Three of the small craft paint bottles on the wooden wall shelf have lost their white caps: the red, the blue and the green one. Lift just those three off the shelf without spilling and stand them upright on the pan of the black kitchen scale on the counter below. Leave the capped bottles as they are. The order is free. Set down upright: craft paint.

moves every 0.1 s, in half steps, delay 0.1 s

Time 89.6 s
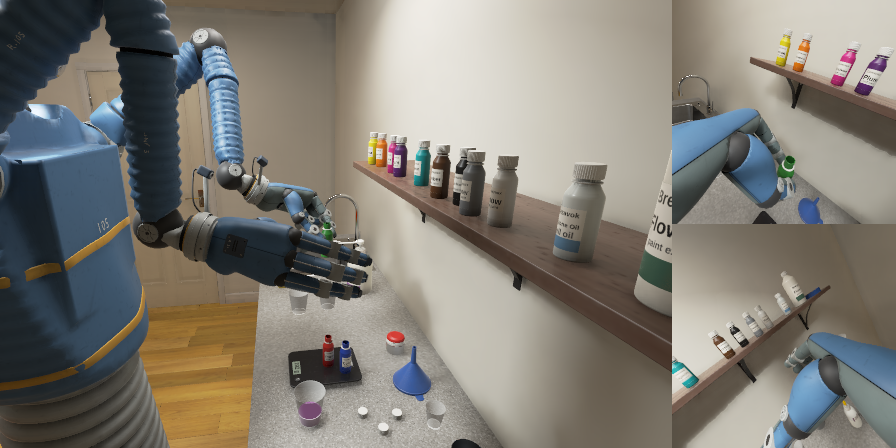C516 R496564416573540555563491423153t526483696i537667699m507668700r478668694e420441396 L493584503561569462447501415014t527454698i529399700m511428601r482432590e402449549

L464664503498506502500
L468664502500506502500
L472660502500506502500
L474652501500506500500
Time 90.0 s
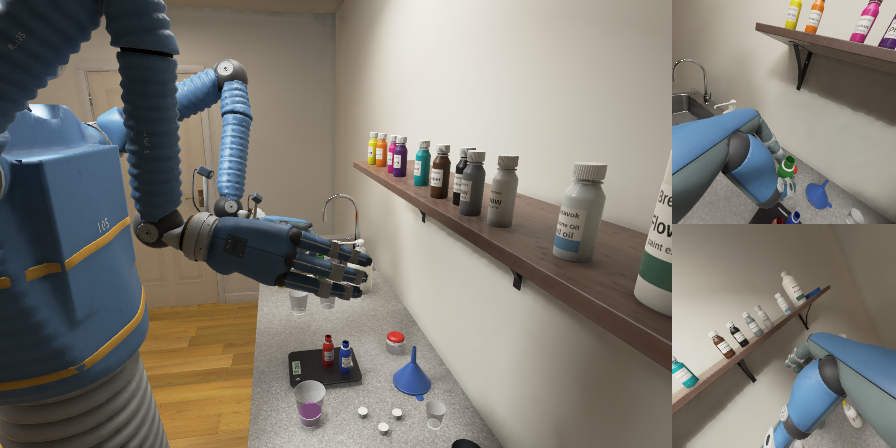C516 R496564416573540555563491423153t526483696i537667699m507668700r478668694e420441396 L488610503560569460443501418014t527454698i529399700m511428601r482432590e417470550

L474646501500506500500
L476646503
L478650504500504502500
L485654505
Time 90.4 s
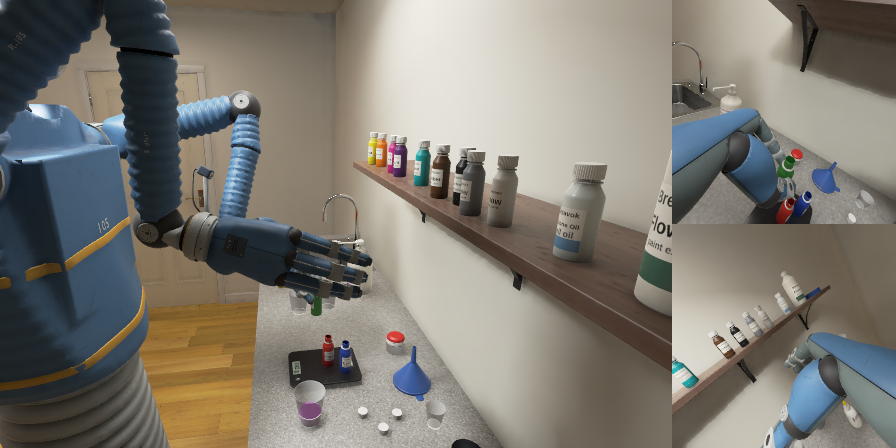C516 R496564416573540555563491423153t526483696i537667699m507668700r478668694e420441396 L485633503558569458441501419014t527454698i529399700m511428601r482432590e426493549

L489652506
L493642504
L495626503
L494600501
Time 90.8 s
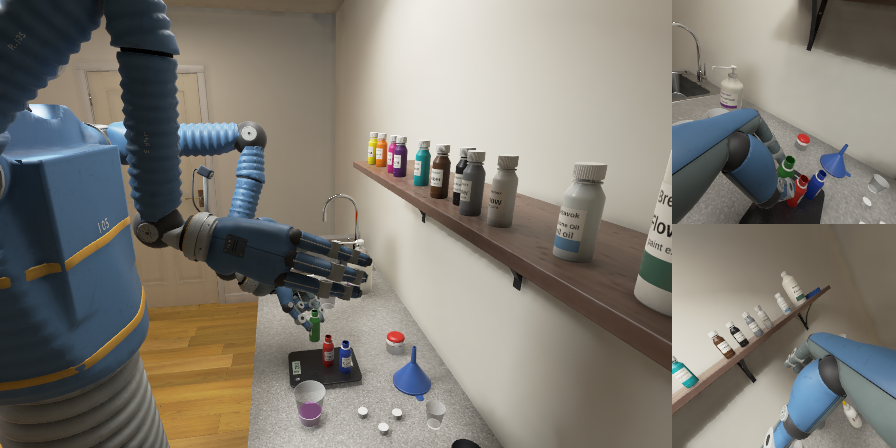C516 R496564416573540555563491423153t526483696i537667699m507668700r478668694e420441396 L484657504558569457440500420014t527454698i529399700m511428601r482432590e430515547

L496574501
L496544503
hold
hold
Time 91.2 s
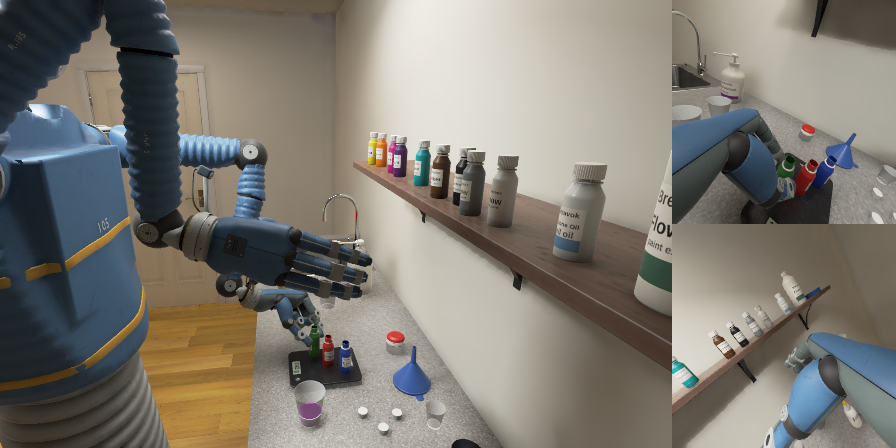C516 R496564416573540555563491423153t526483696i537667699m507668700r478668694e420441396 L484669504558569457440500420014t527454698i529399700m511428601r482432590e430529545

hold
L498496500500500500500
hold
hold
L496498501
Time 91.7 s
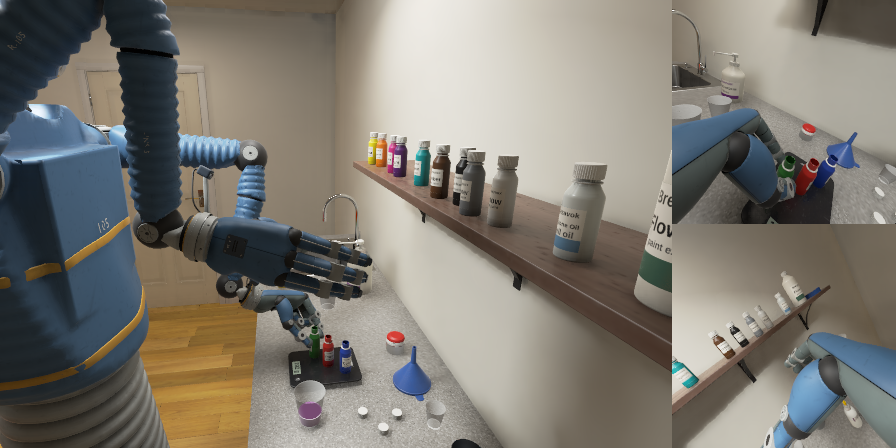C516 R496564416573540555563491423153t526483696i537667699m507668700r478668694e420441396 L484669504558570457440500420014t527454698i529399700m511428601r482432590e430530545

L496502501
L496506501500500498500
L498508500
L498510498
L498508498
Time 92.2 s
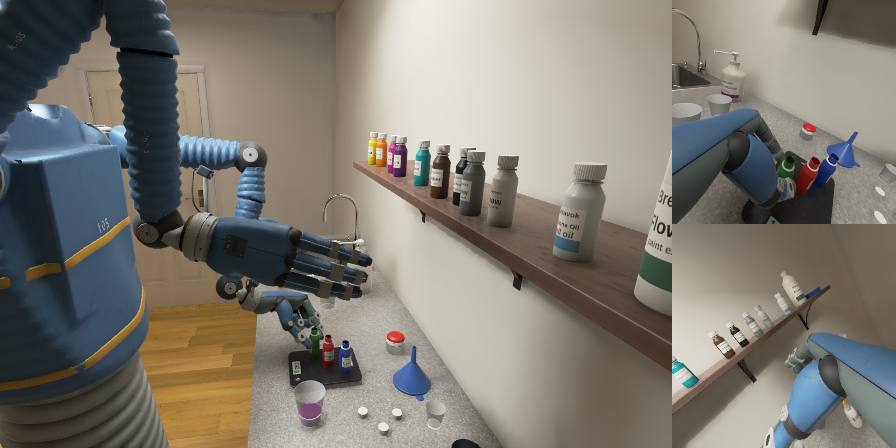C516 R496564416573540555563491423153t526483696i537667699m507668700r478668694e420441396 L483670504558569457440501420014t527454698i529399700m511428601r482432590e430531545

L498508498
L498496500
hold
hold
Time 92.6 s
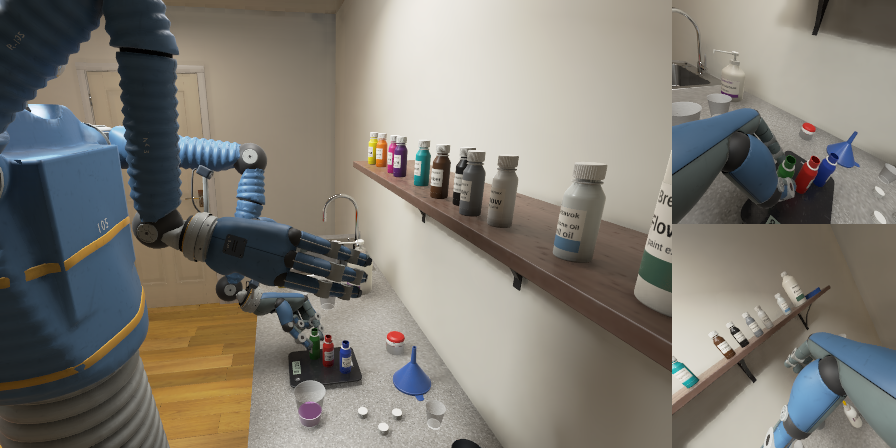C516 R496564416573540555563491423153t526483696i537667699m507668700r478668694e420441396 L484671504558569457440501420014t527454698i529399700m511428601r482432590e430532545

L498496500
hold
hold
Lt500493499i501506499r500499500
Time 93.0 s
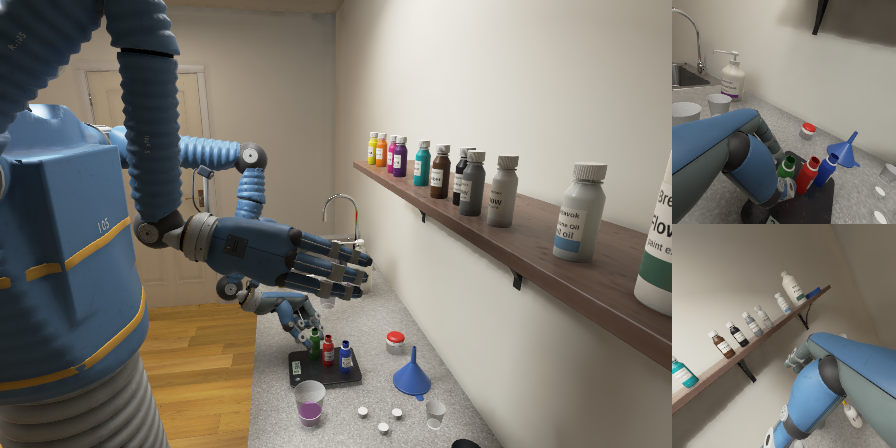C516 R496564416573540555563491423153t526483696i537667699m507668700r478668694e420441396 L484671504558569457440501420014t527454698i529399700m511428601r482432590e430532545

Lt500497499i500502499
Lt500501500i500499500r500501500
Lt500502500i500498500r500501500
Lt501503500i500497500
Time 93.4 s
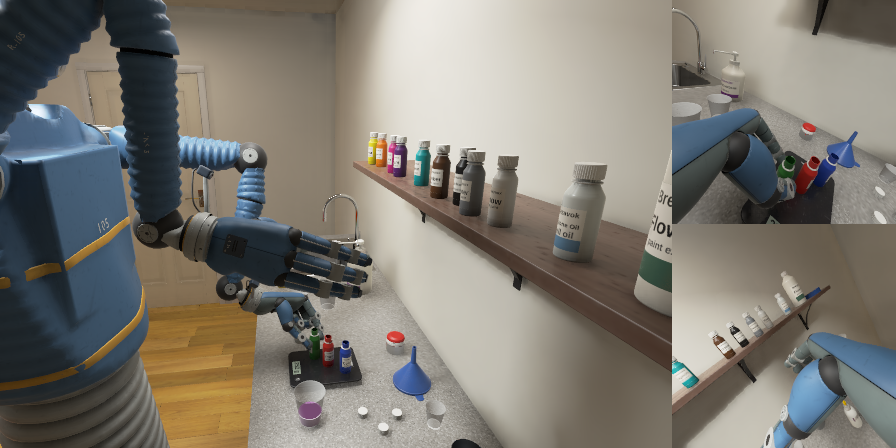C516 R496564416573540555563491423153t526483696i537667699m507668700r478668694e420441396 L484671504558569457440501420016t527455698i528397700m511428601r482432590e430532545

Lt500504500i499496500
Lt500511500i498489500m500500503r500502506
Li498488500m500502511r500502508
Lm500501509r500501510
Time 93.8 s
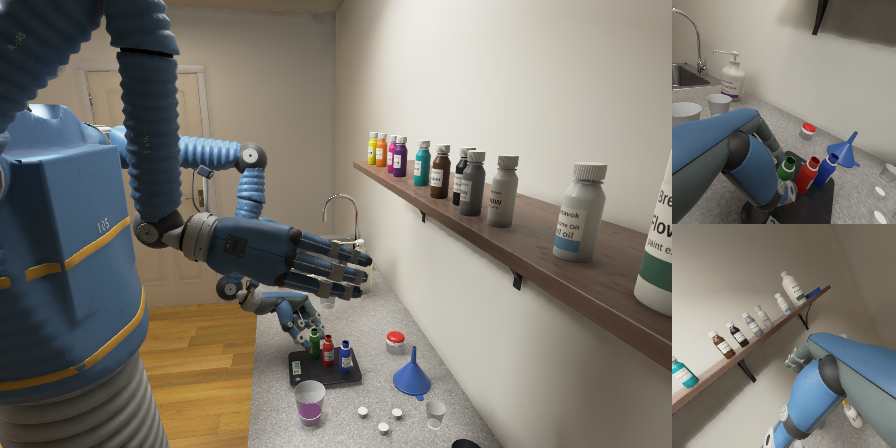C516 R496564416573540555563491423153t526483696i537667699m507668700r478668694e420441396 L484671504558569457440501420027t527462698i527390700m511428603r482433593e430532545

Lt500503500m499500510r500501509
Lm499500508r500501508
Lm500502506
L496496501m500501505
